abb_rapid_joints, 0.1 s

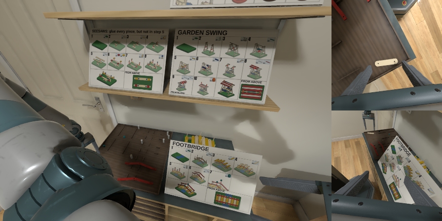R joints 53 44 -41 142 -87 78 -3, 393 -60 344, -1 71 -71, 100 1 0, 113. L joints 30 114 -99 111 -87 22 -90, 117 695 67, 0 0 -100, -99 -14 0, 96. Torso joints 822. Base. Head 42 36. Camera 118 60 743, 60 54 -59, 67 -74 0
T_ROB_R: MoveAbsJ [53.0,44.3,-40.6,142.0,-87.0,78.1,-3.5], vmax, fine, tool0;
T_ROB_R: g_MoveTo 112.6;
T_ROB_L: MoveAbsJ [30.4,113.8,-99.2,110.7,-86.7,21.9,-89.7], vmax, fine, tool0;
T_ROB_L: g_MoveTo 95.8;
Set_torso [822.5];
Set_base [0.0,0.0,0.0];
Set_head [41.9,36.0];

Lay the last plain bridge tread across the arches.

T_ROB_R: MoveAbsJ [53.1,44.3,-40.6,142.0,-87.1,78.1,-3.5], vmax, fine, tool0;
T_ROB_L: MoveAbsJ [29.7,111.1,-100.2,109.3,-89.3,20.1,-86.9], vmax, fine, tool0;
Set_base [0.1,-0.1,0.0];
